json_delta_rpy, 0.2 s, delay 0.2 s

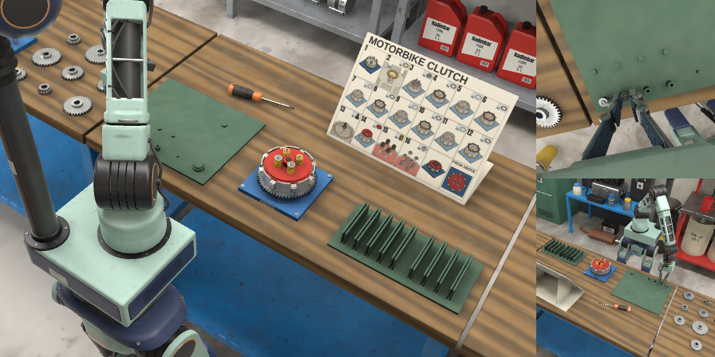R 367 339 920, 0 0 -100, 1 -100 0, 18. Base. Camera -550 -662 2113, 59 36 -72, 56 -83 5

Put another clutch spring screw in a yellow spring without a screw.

{"arm": {"position": {"x": 3.7, "y": -19.5, "z": 31.3}, "rotation": {"roll": -0.5, "pitch": 0.2, "yaw": 8.3}, "grip": 0.00}}
